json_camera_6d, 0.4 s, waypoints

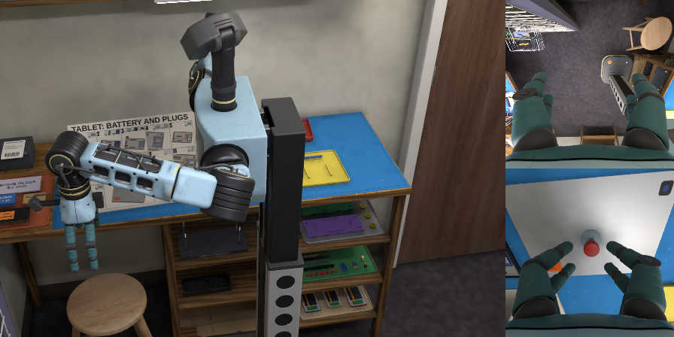R -140 -116 2423, 0 81 59, 99 -9 14, 45, tips 19 -31 131, 19 31 131, -19 31 131, -19 -31 131. L -341 152 1296, 0 81 59, -16 -58 80, 112, tips 19 66 131, 19 -66 131, -19 -66 131, -19 66 131. Base. Camera 2227, 1 -81 -59
{"right": {"position": [-0.140, -0.116, 2.423], "rotation": [-0.166, -0.581, 0.797, 0.986, -0.094, 0.137], "gripper": 0.045, "thumb": [0.019, -0.031, 0.131], "index": [0.019, 0.031, 0.131], "middle": [-0.019, 0.031, 0.131], "ring": [-0.019, -0.031, 0.131]}, "left": {"position": [-0.341, 0.152, 1.296], "rotation": [-0.987, 0.089, -0.131, -0.158, -0.580, 0.799], "gripper": 0.112, "thumb": [0.019, 0.066, 0.131], "index": [0.019, -0.066, 0.131], "middle": [-0.019, -0.066, 0.131], "ring": [-0.019, 0.066, 0.131]}, "base": [0.000, 0.000, 0.000]}

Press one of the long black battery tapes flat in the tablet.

{"right": {"position": [-0.178, -0.139, 2.393], "rotation": [0.040, -0.588, 0.808, 0.999, 0.029, -0.027], "gripper": 0.046, "thumb": [0.019, -0.031, 0.131], "index": [0.019, 0.031, 0.131], "middle": [-0.019, 0.031, 0.131], "ring": [-0.019, -0.030, 0.131]}, "left": {"position": [-0.341, 0.153, 1.296], "rotation": [-0.987, 0.088, -0.131, -0.158, -0.581, 0.799], "gripper": 0.112, "thumb": [0.019, 0.066, 0.131], "index": [0.019, -0.066, 0.131], "middle": [-0.019, -0.066, 0.131], "ring": [-0.019, 0.066, 0.131]}, "base": [0.000, 0.000, 0.000]}
